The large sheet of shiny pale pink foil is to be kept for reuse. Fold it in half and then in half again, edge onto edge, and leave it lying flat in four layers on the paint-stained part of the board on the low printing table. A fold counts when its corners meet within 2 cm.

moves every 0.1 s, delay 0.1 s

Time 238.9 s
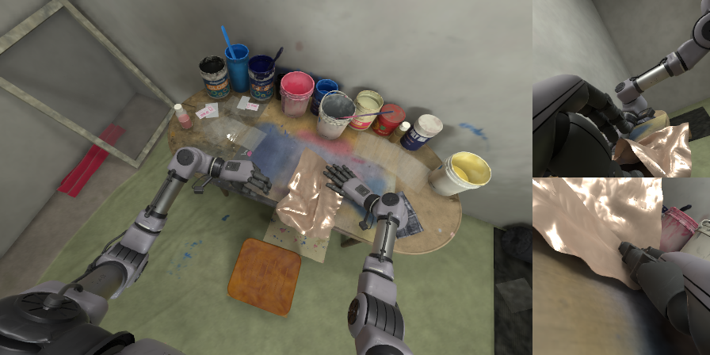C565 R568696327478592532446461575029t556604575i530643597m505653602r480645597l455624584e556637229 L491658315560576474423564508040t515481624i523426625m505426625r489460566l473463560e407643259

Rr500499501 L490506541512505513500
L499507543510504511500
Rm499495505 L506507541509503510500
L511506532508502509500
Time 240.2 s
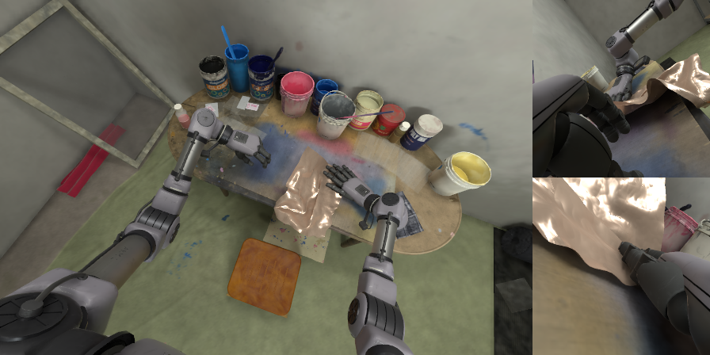C565 R568696327478592532447461575030t556604575i530643597m505653602r480645597l455624584e556637229 L490663341538592488412540527040t515481624i523426625m505426625r489460566l473463560e427637280

hold
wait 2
Rm499495506
Lt512495501i501490501m500496501r500500501
Ri500496504 Lt537476495i503471498m500479503r501503513l500500504
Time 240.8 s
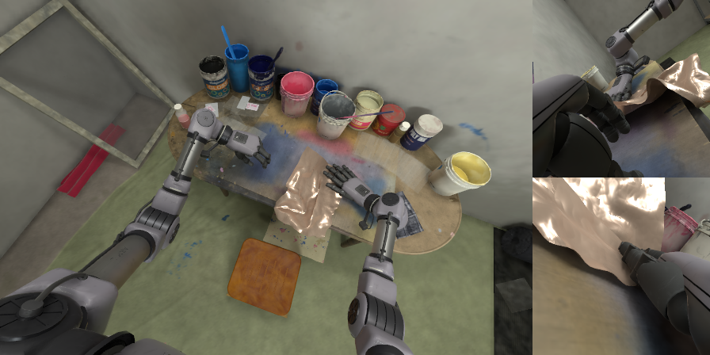C565 R568696327478592532447462575030t556604575i530644597m505654602r480645597l455624584e556637229 L490663341538592488412540527040t515481624i523425625m505426625r489460566l473463560e427637280

Rm499495505 Lt551455480i505448485m500457499r499479545l499495524
Lt540439463i505450479m500440487r495428550l493462544
Rm499495505 Lt505436455i504466480m500445476r491396517l485425528
Rm499495505 Lt487456468i502484488m500470483r492415487l484424503
